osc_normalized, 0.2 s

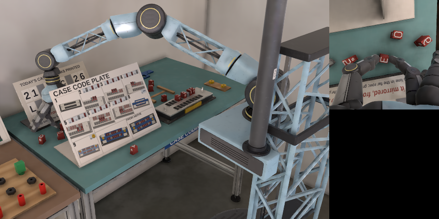R 714 521 36, -21 3 -98, 13 99 0, 22, tips 0 -24 176, 30 125 157, 0 21 179, -30 121 160. Base. Camera -608 1047 830, 67 -56 -48, -64 -77 0

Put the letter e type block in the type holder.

[0.000, 0.000, 0.000, 0.000, 0.000, 0.000, 0.93, 0.000, 0.053, -0.024, 0.000, -0.035, 0.038, 0.000, -0.082, -0.037, 0.000, -0.031, 0.025, 0.000, 0.000, 0.000]
